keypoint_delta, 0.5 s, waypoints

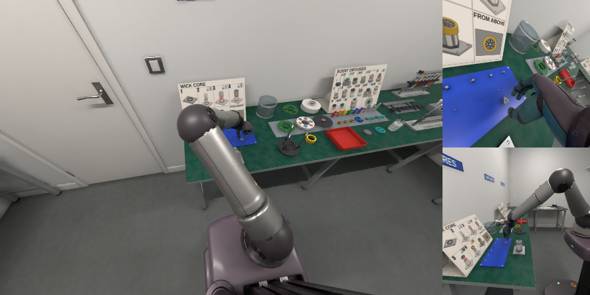R 125 665 620, 1 100 -1, 72 0 70, 25, tips 15 27 124, 24 67 125, 6 66 125, -10 40 66, -21 39 59. Base. Head -9 52. Camera 1517, 0 79 62, 100 0 0

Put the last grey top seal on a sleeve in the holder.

R508548511495500504500500499t500500500i500500500m500500500r500500500l500500499
